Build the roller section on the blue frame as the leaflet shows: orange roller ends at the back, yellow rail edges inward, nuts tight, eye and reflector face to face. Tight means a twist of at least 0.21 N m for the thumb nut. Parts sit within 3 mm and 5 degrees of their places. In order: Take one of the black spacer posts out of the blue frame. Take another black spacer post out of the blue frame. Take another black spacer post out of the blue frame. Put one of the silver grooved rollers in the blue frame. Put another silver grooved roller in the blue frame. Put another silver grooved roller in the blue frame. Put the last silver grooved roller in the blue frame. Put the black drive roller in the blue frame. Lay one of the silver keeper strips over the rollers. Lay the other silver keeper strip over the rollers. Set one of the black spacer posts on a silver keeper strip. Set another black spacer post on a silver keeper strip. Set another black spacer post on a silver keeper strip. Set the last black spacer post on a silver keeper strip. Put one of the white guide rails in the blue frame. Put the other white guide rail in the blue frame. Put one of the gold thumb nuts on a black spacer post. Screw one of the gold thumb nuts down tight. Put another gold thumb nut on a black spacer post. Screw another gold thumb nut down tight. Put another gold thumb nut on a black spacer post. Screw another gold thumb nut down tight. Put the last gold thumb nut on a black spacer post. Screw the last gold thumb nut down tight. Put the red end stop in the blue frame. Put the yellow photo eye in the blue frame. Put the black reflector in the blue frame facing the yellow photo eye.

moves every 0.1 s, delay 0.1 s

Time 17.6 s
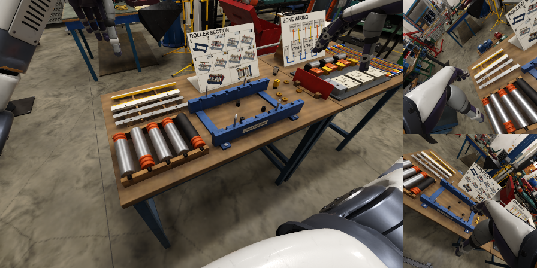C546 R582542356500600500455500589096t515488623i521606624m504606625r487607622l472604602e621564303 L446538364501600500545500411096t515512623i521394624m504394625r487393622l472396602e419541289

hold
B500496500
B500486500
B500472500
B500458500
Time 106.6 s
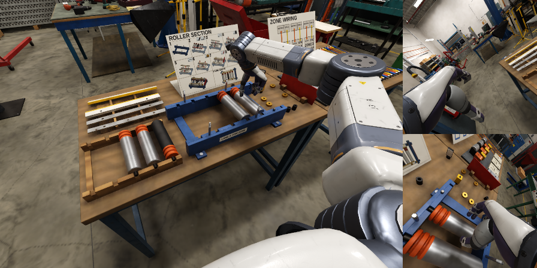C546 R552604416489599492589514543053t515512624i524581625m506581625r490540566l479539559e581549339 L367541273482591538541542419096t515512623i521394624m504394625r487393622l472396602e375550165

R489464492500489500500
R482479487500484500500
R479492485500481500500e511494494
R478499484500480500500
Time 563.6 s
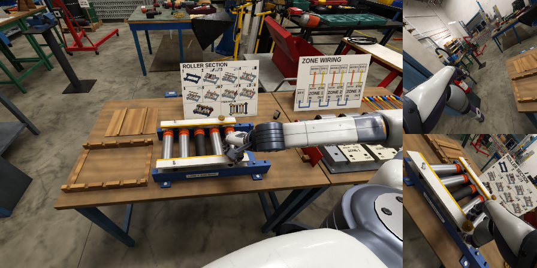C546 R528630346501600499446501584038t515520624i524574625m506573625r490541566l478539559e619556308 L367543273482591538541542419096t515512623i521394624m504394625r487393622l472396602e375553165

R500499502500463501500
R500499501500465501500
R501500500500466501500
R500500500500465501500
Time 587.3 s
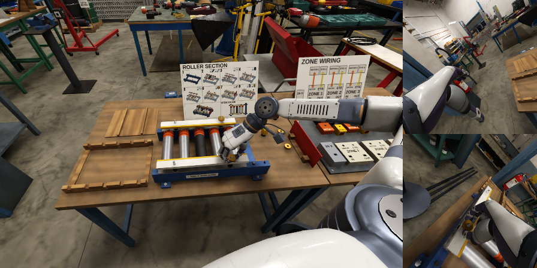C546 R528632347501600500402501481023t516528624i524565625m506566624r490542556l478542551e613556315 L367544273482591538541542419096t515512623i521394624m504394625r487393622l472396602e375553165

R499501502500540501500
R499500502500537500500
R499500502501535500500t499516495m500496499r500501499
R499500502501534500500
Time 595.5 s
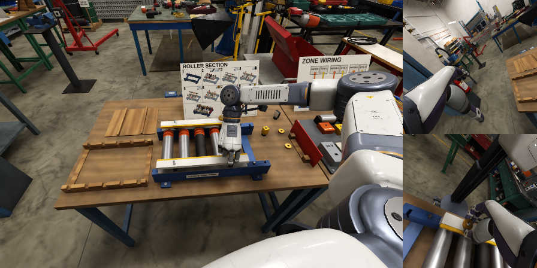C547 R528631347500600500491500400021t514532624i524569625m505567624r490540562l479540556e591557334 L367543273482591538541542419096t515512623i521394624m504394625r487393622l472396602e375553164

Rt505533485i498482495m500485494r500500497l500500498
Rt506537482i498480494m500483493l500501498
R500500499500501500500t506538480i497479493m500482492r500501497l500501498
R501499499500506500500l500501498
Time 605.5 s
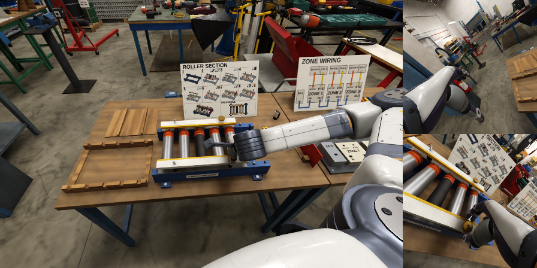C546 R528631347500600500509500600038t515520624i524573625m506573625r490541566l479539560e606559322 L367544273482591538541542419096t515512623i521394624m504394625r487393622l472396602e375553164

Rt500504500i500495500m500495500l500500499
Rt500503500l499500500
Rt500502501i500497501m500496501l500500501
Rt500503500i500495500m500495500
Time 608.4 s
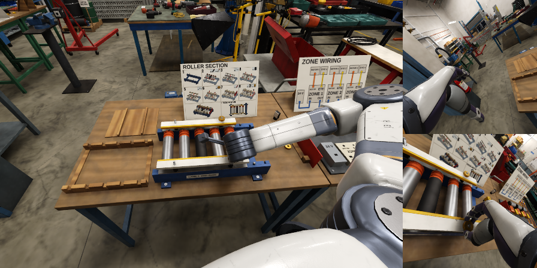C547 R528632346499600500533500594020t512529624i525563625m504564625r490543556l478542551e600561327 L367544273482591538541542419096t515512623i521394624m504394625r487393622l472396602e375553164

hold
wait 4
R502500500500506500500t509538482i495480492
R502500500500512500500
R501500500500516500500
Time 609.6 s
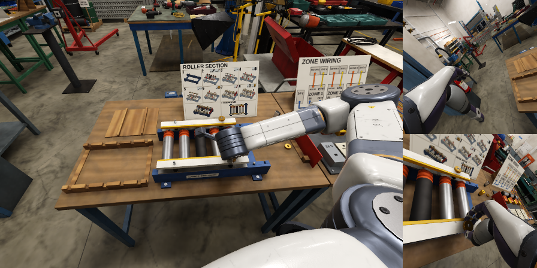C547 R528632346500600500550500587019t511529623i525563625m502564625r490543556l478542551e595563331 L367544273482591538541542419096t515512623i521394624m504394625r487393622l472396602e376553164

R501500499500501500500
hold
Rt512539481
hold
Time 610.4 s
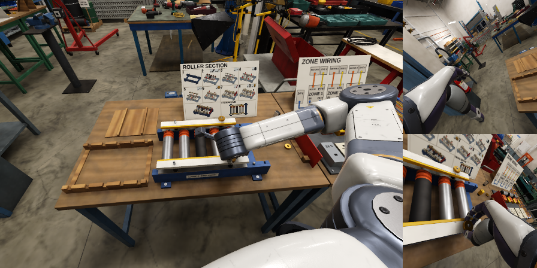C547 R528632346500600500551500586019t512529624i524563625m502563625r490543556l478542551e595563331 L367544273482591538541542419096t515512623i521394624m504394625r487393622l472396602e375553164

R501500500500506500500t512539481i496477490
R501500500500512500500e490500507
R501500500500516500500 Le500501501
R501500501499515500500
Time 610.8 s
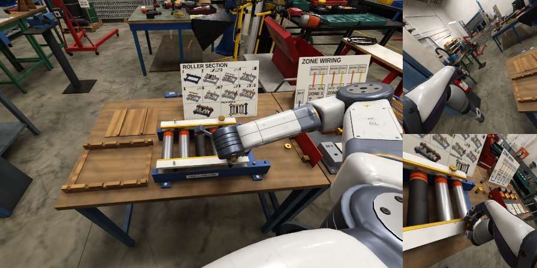C546 R528631346500600501559500580019t512529624i526563625m502563625r490543556l478542551e593562332 L367543273482591538541542419096t515512623i521394624m504394625r487393622l472396602e375552164

R501500501499510500500i493476489
hold
R501500500
Rt512540481i500477491m503483491
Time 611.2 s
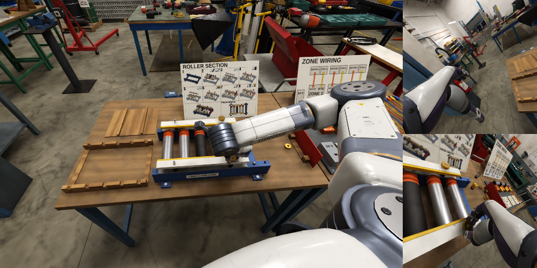C546 R528632346500600500568500573020t513528624i518565625m502561624r490543556l478542551e590562334 L367544273482591538541542419096t515512623i521394624m504394625r487393622l472396602e375553164

Ri503478492m503485492
hold
Rt508540481i499476491m500486494
Ri497475490
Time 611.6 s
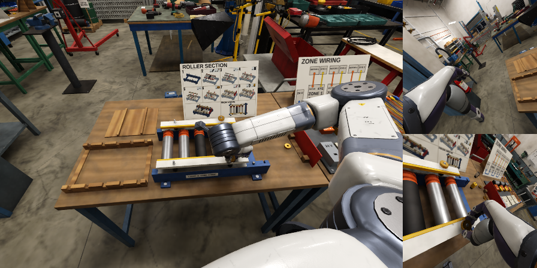C546 R529632346500600500568500573021t517527624i523565625m507561624r490543556l478542551e590563334 L367544273482591538541542419096t515512623i521394624m504394625r487393622l472396602e375553165

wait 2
Rt507540481i500476491m500485493
Rt506533486i500481493m500488494
Rt502513497i500493498m500495498
Rt500499500i499501500m499501500
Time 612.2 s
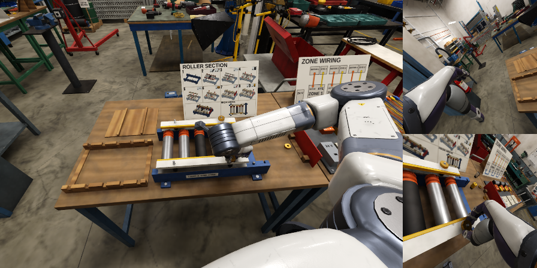C546 R529632346500600500568500573021t516527624i520566625m507562625r490543556l478542551e590563334 L367544273482591538541542419096t515512623i521394624m504394625r487393622l472396602e375553165

Rt500497500i499503500m499503500
Rt501496500i499505500m500504500
Rt501491500i501510500m500511500r500498503l500500502
Rt500493500i503507500m501511500r500498507l501498505
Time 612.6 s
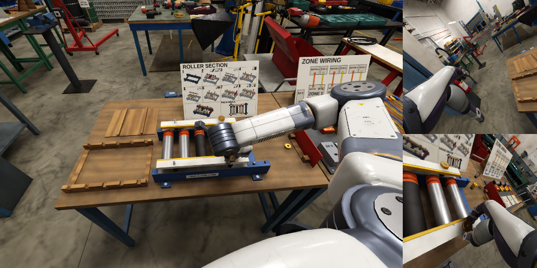C546 R528632346500600500568500573029t516524624i519570626m506566625r490543556l478542551e590563334 L367544273482591538541542419096t515512623i521394624m504394625r487393622l472396602e375553164

Rt499497500i502502500m501507500l501497505
Ri503498500m501501500r500499503l501498505
R500500500500494500500t500502500r500500502l500500503
R500500500500487500500r500500502l500500502
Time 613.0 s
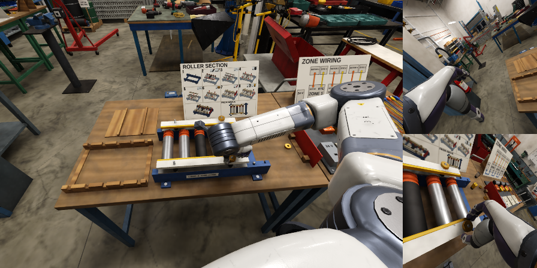C546 R528632347500600500568500573040t515519624i523574626m507575625r490540563l479539557e590563334 L367544273482591538541542419096t515512623i521394624m504394625r487393622l472396602e375553164

R500500500500478500500t500501500r500500502l500500502
R500500499500472500500r500500502
R500500500501469500500r500500502
R501500500501470501500
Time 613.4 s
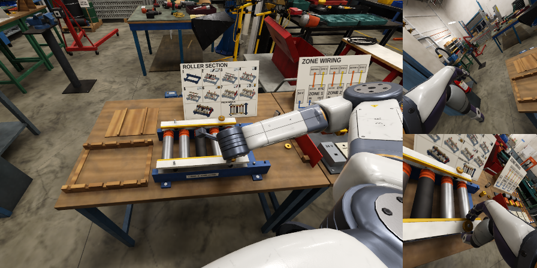C546 R528632346500600500542500591039t515520624i524573626m507574625r490540565l479540559e596561330 L367544273482591538541542419096t515512623i521394624m504394625r487393622l472396602e375553164

R500500500500474501500
R500499499500480500500
R500499499500489500500
hold
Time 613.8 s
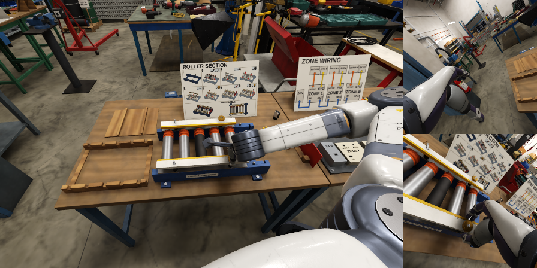C546 R528631346500600500510500599039t515520624i524573626m507574625r490540566l479540559e605559323 L367544273482591538541542419096t515512623i521394624m504394625r487393622l472396602e375553164

hold
hold
R500500500500500500500
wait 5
Rt500505500i500494500m500495500
hold
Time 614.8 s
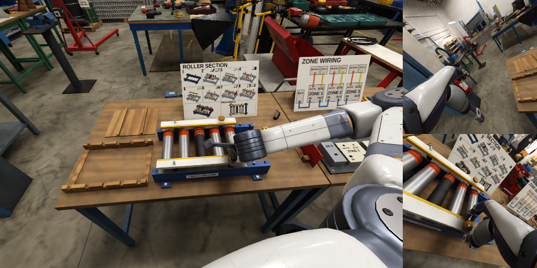C546 R528631346500600500509500600038t515520624i524573626m507574625r490540566l479540559e606559322 L367544273482591538541542419096t515512623i521394624m504394625r487393622l472396602e375553164

Ri500494500m500495500
Rt500504500i500494500m500495500
Rt500504500i500494500m500495500
Ri500499499m500495500
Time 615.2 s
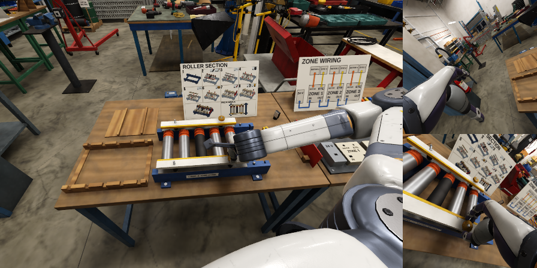C546 R528631346500600500509500600026t515525624i524566626m507567625r490540566l479540559e606559322 L367544273482591538541542419096t515512623i521394624m504394625r487393622l472396602e375553164

Rt500504499i499496499m499498499
Rt502520494i498488496m499491496r500500498l500500498
Rt503530489i498483495m499487494r500500497
Rl501500497
R500500500i498483495m500487495r500500497
Rr500500497l501501498
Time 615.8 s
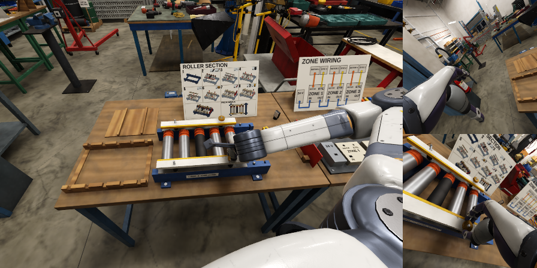C547 R528631346500600500509500600022t515528624i524564626m506565625r490540564l479540558e606559322 L367544273482591538541542419096t515512623i521394624m504394625r487393622l472396602e375553164

Rl500500498
Rt503531488i496482494m499485494r500500497l500500498
Rt504535485i496480492m499484493l500500498
Rt504539482i496478491m499482492r500501497l500501498
Rt504535485i496480492m499484493r500501497l500501498
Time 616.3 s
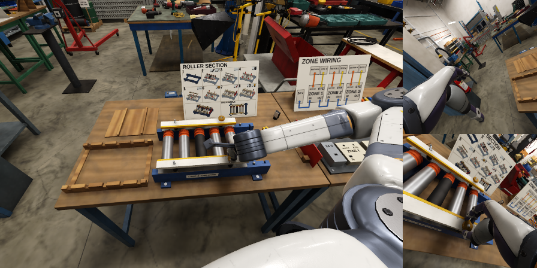C546 R528631346500600500509500600021t515528624i525563626m506564625r490540559l479540554e606559322 L367544273482591538541542419096t515512623i521394624m504394625r487393622l472396602e375553164

Rt503531487i496483493m500486494l500501498
R501500500t503533486i495482493m500485493r500501498l500501498
R502500500t503528489i497484494m500487495
R503500500r499501499
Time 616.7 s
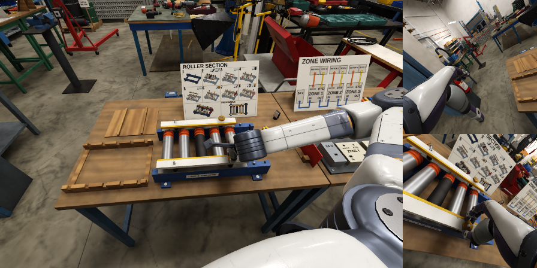C547 R528631346500600500509500600021t515528624i525563626m507565625r490541556l478542551e606559322 L367544273482591538541542419096t515512623i521394624m504394625r487393622l472396602e375553164

Rt503531487i496482493m499486494r499502499
R504501500t504535485i496480493m499484493
Rt504539482i496478491m499482492
Ri496478491
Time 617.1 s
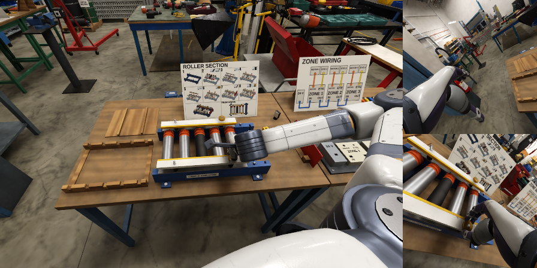C546 R529631346500600500509500600021t516528624i525564626m505564625r490543556l478542551e607559321 L367544273482591538541542419096t515512623i521394624m504394625r487393622l472396602e376553164

hold
Ri494478491
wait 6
R504501500500506500500
R504501499500511500500
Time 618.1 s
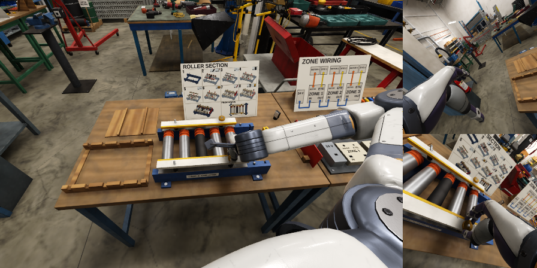C546 R529631346500600500508500600020t516528624i524564626m504563625r490543556l478542551e607559321 L367544273482591538541542419096t515512623i521394624m504394625r487393622l472396602e376553164

R503501500500513499500
R504501500499512499500e489499510
R504500500499509499500
hold
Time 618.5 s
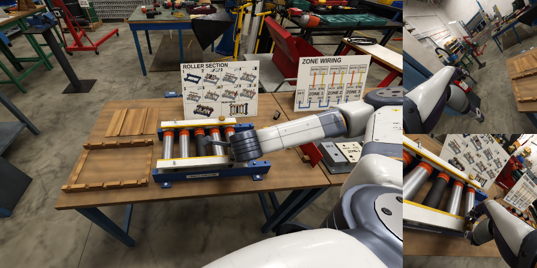C547 R529631346499600500522500598020t513528624i525563626m504564625r490543556l478542551e604560325 L367544273482591538541542419096t515512623i521394624m504394625r487393622l472396602e376553164

hold
R504501499500501500500
Ri495477490m501482491
hold
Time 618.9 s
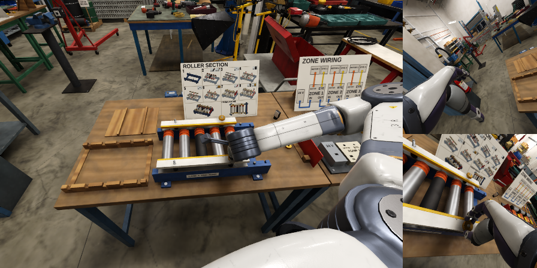C547 R529631346499600500525500597020t512528624i525563626m504564625r490543556l478542551e603559326 L367543273482591538541542419096t515512623i521394624m504394625r487393622l472396602e375553165

hold
hold
Rt509539482i500477491m499483492
hold
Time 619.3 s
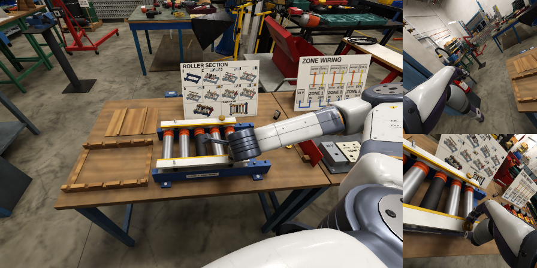C547 R529631346499600500526500597021t512528624i520565626m506564625r490543556l478542551e603559325 L367543273482591538541542419096t515512623i521394624m504394625r487393622l472396602e375553165

hold
R500501500500505499500i496476490
R497500501500510499500
R495501502500513500500
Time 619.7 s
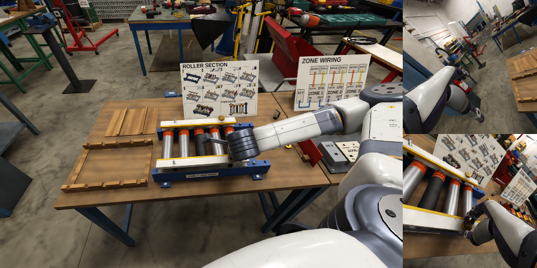C546 R528631346500600500530500596020t514528624i526564626m506563624r490543556l478542551e602559326 L367543273482591538541542419096t515512623i521394624m504394625r487393622l472396602e375553165

R494501503500512500500
R495500502500508500500
R495500502t512539481i494477490
hold
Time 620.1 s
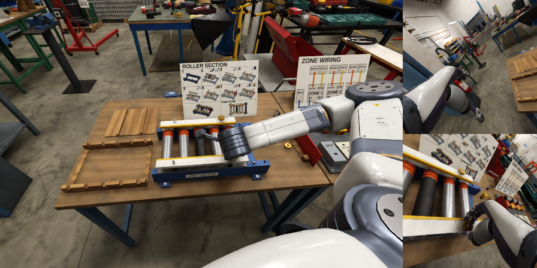C546 R528631347500600500543500590020t510529623i526562625m506564625r490543556l478542551e596560330 L367543273482591538541542419096t515512623i521394624m504394625r487393622l472396602e375553165

hold
Rt515539481i496477490m500482492
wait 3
Rt514540481
hold
R496500502500502501500
R496500502500507501500t515540481
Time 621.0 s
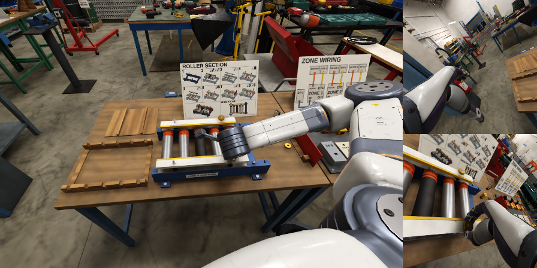C546 R527631347501600500543500590020t511528624i524563625m506565625r490543556l478542551e596560331 L367543273482591538541542419096t515512623i521394624m504394625r487393622l472396602e374553165

R496500502500511501500
R496500502500512501500
R497500502500510500500
R497500502500506500500t515540480
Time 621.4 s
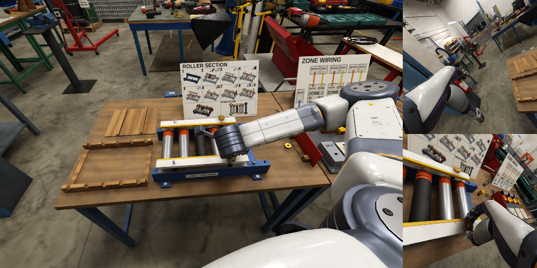C546 R528631347500600500553500585020t512528624i524562625m507565625r490543556l478542551e594561332 L367543273482591538541542419096t515512623i521394624m504394625r487393622l472396602e375553165

Rt504536482m499480491
Rt493515492i497483493m499481491
hold
Rt493516492i498482493
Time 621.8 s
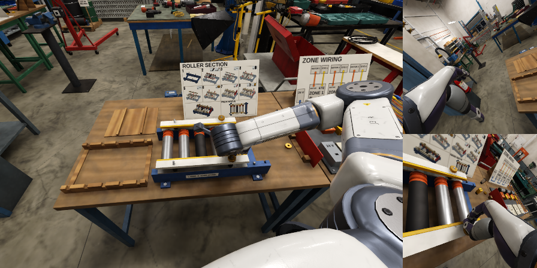C547 R527631348500600500558500582000t528551616i522556623m508560623r490543556l478542551e592562332 L367543273482591538541542419096t515512623i521394624m504394625r487393622l472396602e374553164

Rt493517490m496482492
Rt494518490i499481492
Ri498480492m495481492
Rt494519489m495481491
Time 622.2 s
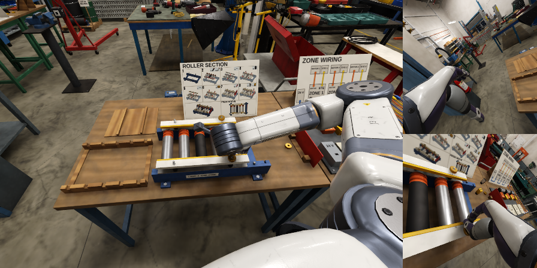C547 R528631348500600500558500582000t527551617i522556624m510559624r490543556l478542551e592562332 L367543273482591538541542419096t515512623i521394624m504394625r487393622l472396602e375553164

R497500493t494520489i495479491m496480491
R497500493499504500500t494521488m496479490
R497500493499509500500i493478490
R498500493499512500500t494521487i493477490m501478489
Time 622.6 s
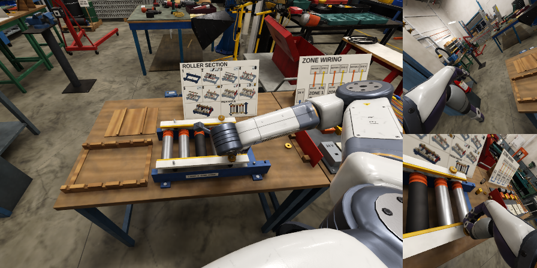C547 R527631348500600501559499581000t527551618i526556626m504559625r490543556l478542551e592562332 L367543273482591538541542419096t515512623i521394624m504394625r487393622l472396602e375553164

R498500493499512501500t494521487
R498500493499508500500i496476489
hold
hold
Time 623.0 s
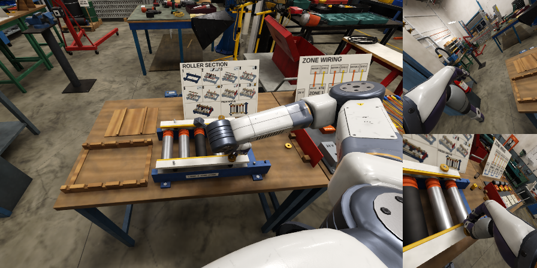C547 R528631348500600501570500571000t526551618i523556626m504559626r490543556l478542551e589563333 L367543273482591538541542419096t515512623i521394624m504394625r487393622l472396602e375553164

Rt495522487
Rm501478488
hold
hold
Rt495522486m500477488
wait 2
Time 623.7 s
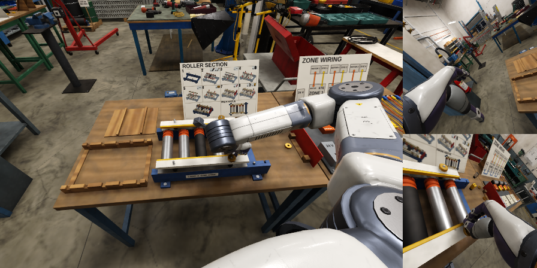C547 R528631348500600501571499571000t527551619i525557626m506559626r490543556l478542551e589563333 L367543273482591538541542419096t515512623i521394624m504394625r487393622l472396602e375553164

R496498493t495521487i494477489m498478488
R496496493t495510495i496484493m498485492r500499502l501499502
R496493493t492491503i499498498m499497497r500498506l501499503
R496491493500500501500t490481506i500504499m500502499r500496508l500499505
R501489493t489473505i501512499m500511498r500498508l500499504
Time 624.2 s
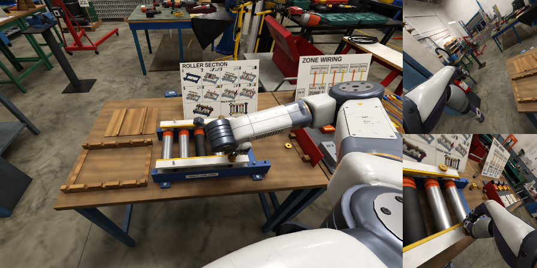C547 R528630348500600500571500571000t527551619i525557626m506560627r490542558l479541552e589563333 L367543273482591538541542419096t515512623i521394624m504394625r487393622l472396602e375553164

R507490494t489481505i500506500m500503498
R515494500t495482501i499513500m499512499l500500502e515492491
R519498503t498491500m500507500l500500502
R520502502
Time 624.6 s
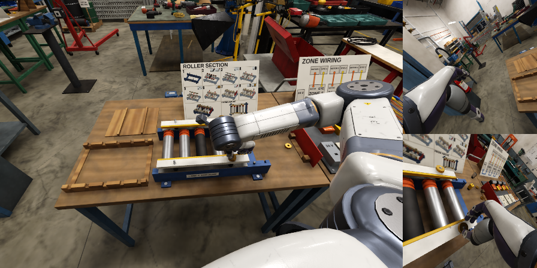C546 R531627347500600500571500571025t515527624i524566626m506568625r490540565l478540557e593561333 L367543273482591538541542419096t515512623i521394624m504394625r487393622l472396602e375553165

R517505499m500501501
R511507499l500500501
R505509499
R502510500l500499501
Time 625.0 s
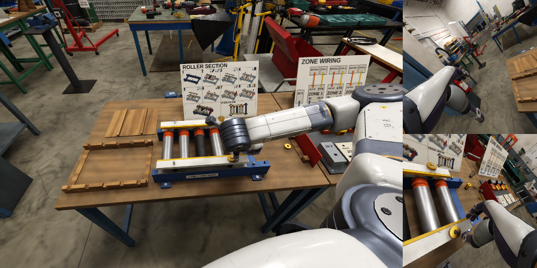C546 R537629347500600500571500571039t515520624i524574625m506574625r490540566l478540558e599561328 L367544273482591538541542419096t515512623i521394624m504394625r487393622l472396602e375553164

R500509501
R499506501
Rl501500500
R499501500
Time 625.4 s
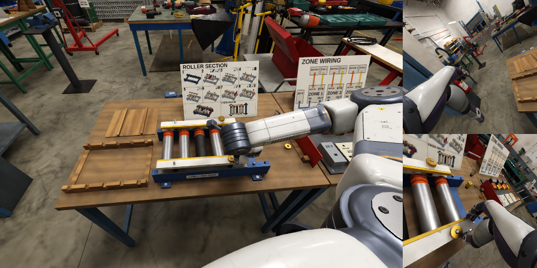C547 R537632347500600500571500571039t515520624i524574625m506574626r490540566l478539559e599562328 L367544273482591538541542419096t515512623i521394624m504394625r487393622l472396602e375553164

hold
hold
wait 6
R499500501
hold
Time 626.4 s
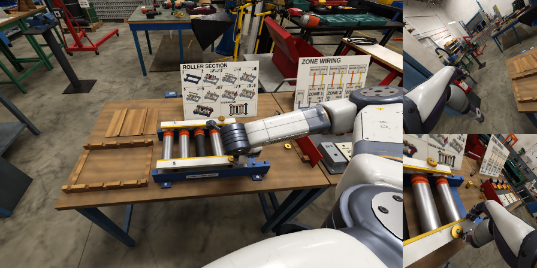C546 R537632347500600500571500571039t515520624i524574625m506574626r490540566l479539559e599562328 L367544273482591538541542419096t515512623i521394624m504394625r487393622l472396602e375553164

R498500502
R498501502
R498501502
R498501502
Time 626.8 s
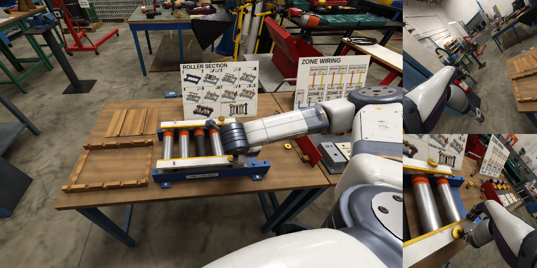C546 R536632348500600500571500571039t513520624i524574625m506574626r490540566l479539559e598562329 L367544273482591538541542419096t515512623i521394624m504394625r487393622l472396602e375553164

hold
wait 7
R499501501
R499501502
R498501502
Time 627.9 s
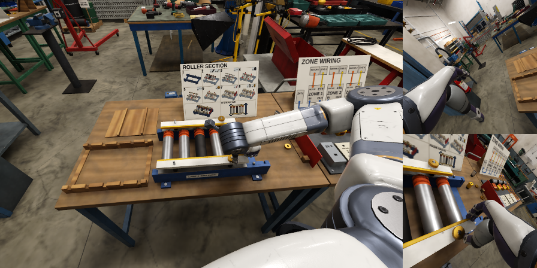C546 R536633348500600500571500571039t512520624i524574625m506574625r490540566l479539559e598563329 L367544273482591538541542419096t515512623i521394624m504394625r487393622l472396602e375553164

R498501503
hold
R498501503t504501501
hold
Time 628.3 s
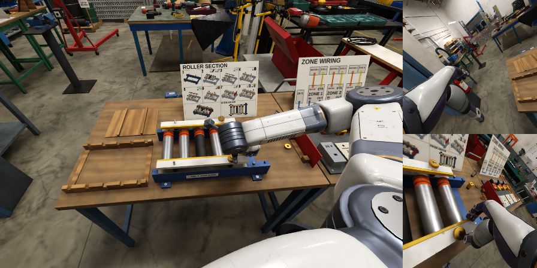C546 R536633349500600500571500571040t511519624i524574625m506574625r490540566l479539559e597563330 L367544273482591538541542419096t515512623i521394624m504394625r487393622l472396602e375553164

hold
Rt505501500
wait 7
R501501499
R503501496
R503501494
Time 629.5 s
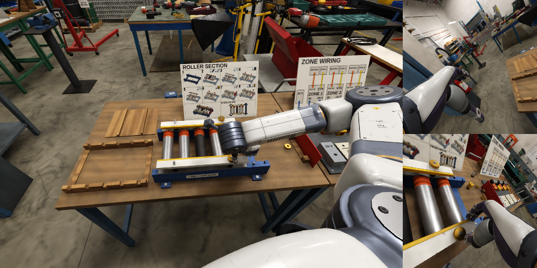C546 R536633349500600501571500571039t511519624i524574625m506574625r490540566l479539559e597563329 L367544273482591538541542419096t515512623i521394624m504394625r487393622l472396602e375553164

R501501492
R495501492
R490501492m500499500
R486502496
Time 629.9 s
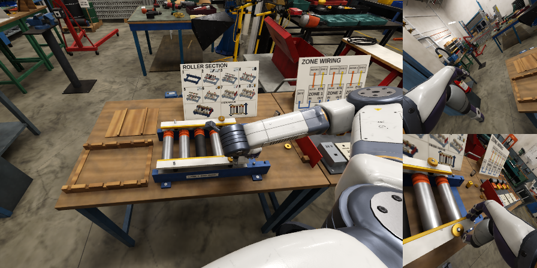C546 R536633346500600501571500571039t515520624i524574625m506575626r490540566l479539559e597563329 L367544273482591538541542419096t515512623i521394624m504394625r487393622l472396602e375553164

R484502500e484501511
R485501504
R486501507
R490501509
